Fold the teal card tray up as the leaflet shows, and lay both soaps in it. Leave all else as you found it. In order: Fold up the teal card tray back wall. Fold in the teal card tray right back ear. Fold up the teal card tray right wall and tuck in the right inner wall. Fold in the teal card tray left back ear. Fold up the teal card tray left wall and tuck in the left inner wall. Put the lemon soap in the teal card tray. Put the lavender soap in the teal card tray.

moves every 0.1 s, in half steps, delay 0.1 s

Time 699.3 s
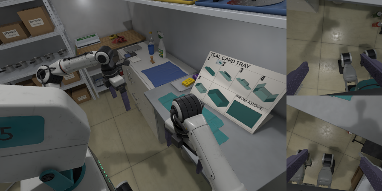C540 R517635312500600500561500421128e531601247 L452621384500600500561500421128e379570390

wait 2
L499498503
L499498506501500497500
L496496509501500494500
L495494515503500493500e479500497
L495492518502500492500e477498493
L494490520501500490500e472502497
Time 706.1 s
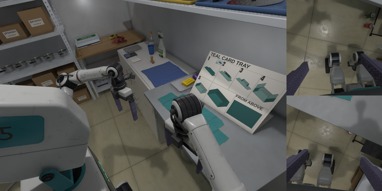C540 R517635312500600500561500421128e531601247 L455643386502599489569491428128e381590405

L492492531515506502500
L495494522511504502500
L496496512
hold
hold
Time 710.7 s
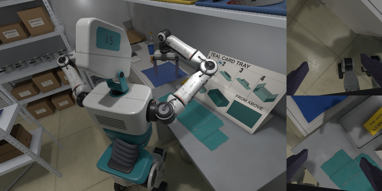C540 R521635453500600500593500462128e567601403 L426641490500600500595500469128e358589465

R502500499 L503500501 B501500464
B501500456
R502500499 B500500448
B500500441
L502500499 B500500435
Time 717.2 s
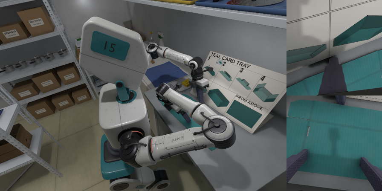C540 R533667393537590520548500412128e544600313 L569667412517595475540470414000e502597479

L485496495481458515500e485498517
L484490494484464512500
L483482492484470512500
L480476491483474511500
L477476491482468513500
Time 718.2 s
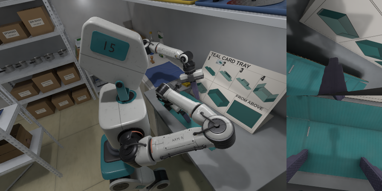C540 R533667393538590520548500412128e544600313 L561656411522590463594471485000e490590486

L460492485484438534500
L469494489484440534500
L469494489483444537500
L462496489484452538500
L463496486485468533500e493492500
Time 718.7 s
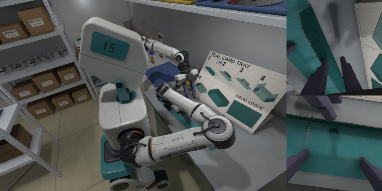C540 R533667393538590520548500412128e544600313 L550654407513590459592504540029e487586486

L467496485489482524500
L484506494496492509500
L502520503502500499494
L514534510504502495500
L523542514505500492486
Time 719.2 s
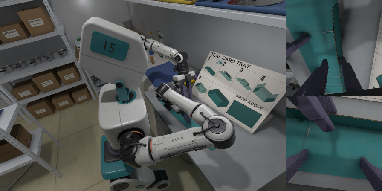C540 R533667393538590520548500412128e544600313 L547657406510590457587513547030e487585486

L524540511505500492500
L517534508503500493470
L510522505
hold
L501514502
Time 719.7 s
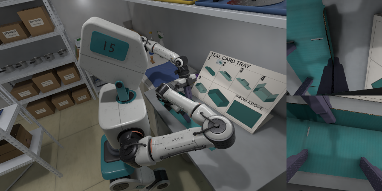C540 R533667393538590521548500412128e544600313 L551662408515590459588507548001e488587486

hold
hold
R510488486499502503462 L501512502
R522458472498502504460 L501510502
R542444454494500513460
R557450440487500527500
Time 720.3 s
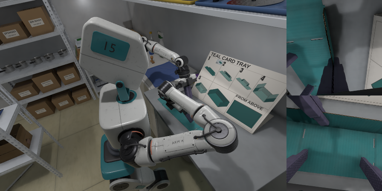C540 R538659387534592518548500412123e542599305 L551662408514590459588508547001e488587486

R568458436483500532460
R574462441482500531460e494502468
R582468453483500530460
R588472463484500527460
R592482470487500517460
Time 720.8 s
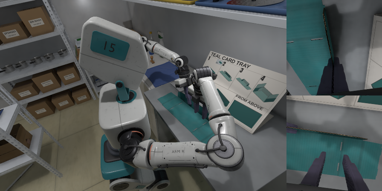C540 R559649372504600503548501412022e542601298 L551662408514590459588508547001e488587486

R593490479494500509478e504492528
R588502494497500502500e501482535
R577514506
R546546506
R513574499
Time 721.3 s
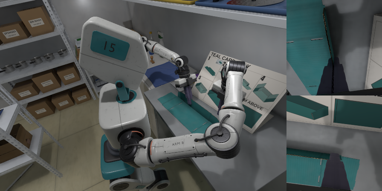C540 R579652370499600500548501412000e543601306 L551662408514590459588508547001e488587486

R482568483
R461546472
R451522474504500502500
R446508487509500506500
R444502502511500507500
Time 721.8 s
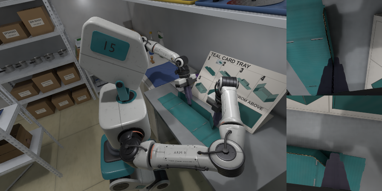C540 R569663365499600503548504412000e542607293 L551662408514590459588508547001e488587486

R445500518511500507500e493502478
R455500533510500508500e499498498
R467500545510500508500
R481502548509500506500
R492502548508500505500
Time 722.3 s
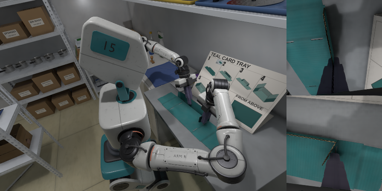C540 R558663374493599513547515413000e543607293 L551662408514590459588508547001e488587486

R502500541505500504500
R509500532
R509502522
R501502509
R473502479498500497500
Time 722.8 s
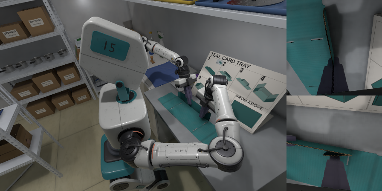C540 R558663381491598515547517413000e544608299 L551662408514590459588508547001e488587486

R447500451494500494500
R452500431489500493500e479484445
R476500421484500494500
R514502413484500494500
R545504410484500494500
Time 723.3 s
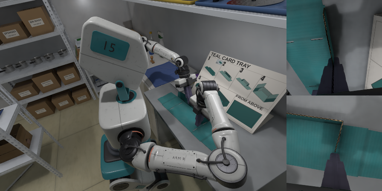C540 R551663363499600505547505412000e539606286 L551662408514590459588508547001e488587486

R562506411
R569506414e477510453
R570508416497492499500
R565508423497484499500
R546516442497484499500
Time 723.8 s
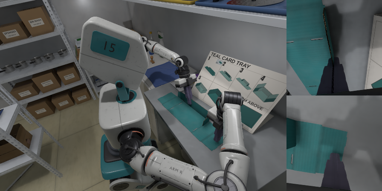C540 R569664339500600500553501415000e534609274 L551662408514590459588508547001e488587486

R525522468499488498500
R508522490499492498500
R498520504
R494512513500500500500
R491508520
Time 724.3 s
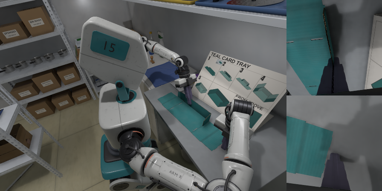C540 R571668335500600500558499418000e533612272 L551662408514590459588508547001e488587486

R491508520
R495506510
hold
hold
R497502507
R497496507502500499500
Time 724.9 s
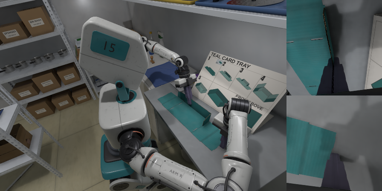C540 R570668337500600499558499418000e533612273 L551662408514590459588508547001e488587486

R497492507509500487500
R500486507516500476500
R498484508519504474500
R496484509519512474500
R495484508516520485500
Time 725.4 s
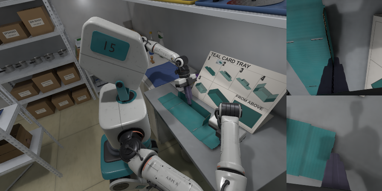C540 R570665337521597510553497415000e526613263 L551662408514590459588508547001e488587487

R495482508512524497500
R498480508500516512500
R496478509491506523500e531472542
R496476512487500527500e536468553
R494474513487496527500
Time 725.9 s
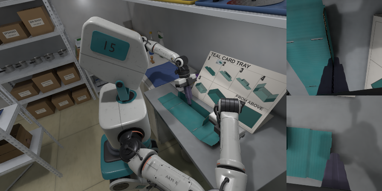C540 R569659339511599505543500410000e530609269 L551662408515590459588507548001e488587487

R492472517490494521500
R491472520494492513514
R491476520503494508510
R491482520511498507520
R491492520517500508500
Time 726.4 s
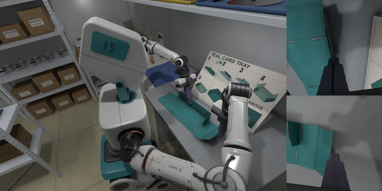C540 R567653343497600504548505412005e534605277 L551662408514590459588507547001e488587486

R493506519522502512527
R492522517526502514500
R492530517529500515514
R490520521531500516500
R487502525532500517512
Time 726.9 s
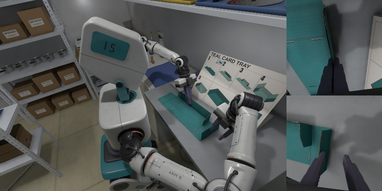C540 R564657348485595528545532417044e532613270 L551662408514590459588508547001e488587487

R485494529532500517500
R484494531532500517509e489518483
R484500531532500517500e489520483
R484504531531500516500e494532487
R486508530530500517500e491532486
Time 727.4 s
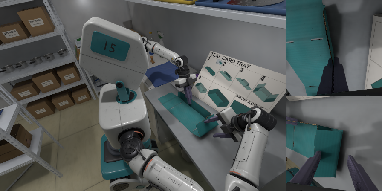C540 R560656356471578555537562431065e529620266 L551662408514590459588508547001e488587487

R487508527527500516494e495526492
R489500524522500512500e496524493
R489494524513500506487
R487492525493500497500
R487490525479500490490
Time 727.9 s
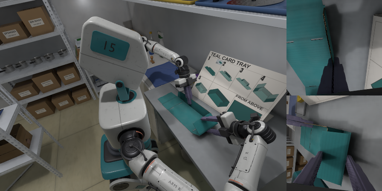C540 R556655363465568565532574441052e529624266 L551662408514590459588508547001e488587487

R487492525471500485500
R486496526468500483495
R487500525468500483500
R490502521469500484500
R494506516469500484500e519452549
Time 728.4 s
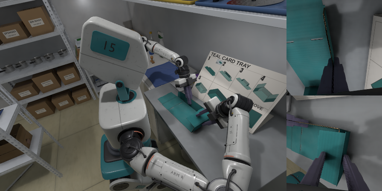C540 R552654370477588542542548423043e536613276 L551662408514590459588508547001e488587486

R495512510468500483496
R499518506469500482500
R500524500470500483495
R502528499469500484500
R500532500469500484496
